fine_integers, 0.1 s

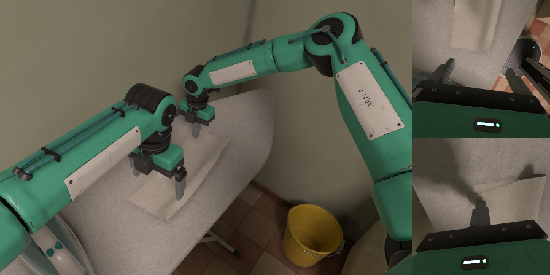R 672 -470 899, 0 0 -100, -99 -13 0, 0. L 544 -177 1028, 0 0 -100, -99 -13 0, 110. Camera 249 67 1524, 42 -60 -69, -78 -62 6
67208,-46995,89913,23576,-20690,4,0,54402,-17666,102768,23598,-20718,-75,10958

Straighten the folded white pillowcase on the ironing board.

67120,-47026,89174,23580,-20697,29,0,54385,-17650,102781,23602,-20717,-73,10958
